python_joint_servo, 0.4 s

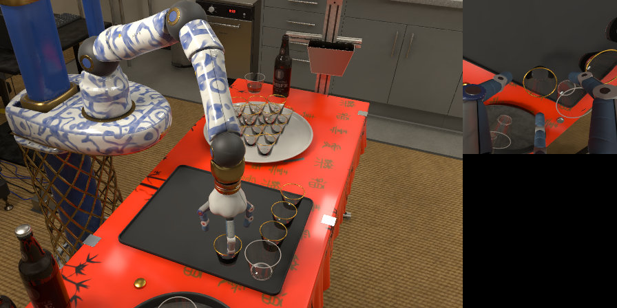R joints 3 59 -35 85 40 49 -51, 546 -227 102, 0 0 -100, 100 -1 0, 100, tips 0 -58 147, 51 30 146, -49 29 147. Torso joints 575. Base. Camera 822 -900 865, -30 75 -58, 93 38 1
arm.servo_j([0.049, 1.029, -0.608, 1.478, 0.704, 0.857, -0.891])
arm.gripper.move(0.100)
arm.move_thumb(0.000, -0.058, 0.147)
arm.move_index(0.051, 0.030, 0.146)
arm.move_middle(-0.049, 0.029, 0.147)
torso.move(0.575)
base.move(0.000, 0.000, 0.000)

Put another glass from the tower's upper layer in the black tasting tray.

arm.servo_j([-0.145, 0.865, -0.600, 1.767, 0.696, 0.733, -0.820])
arm.move_thumb(0.000, -0.059, 0.147)
arm.move_index(0.051, 0.030, 0.147)
arm.move_middle(-0.050, 0.029, 0.147)
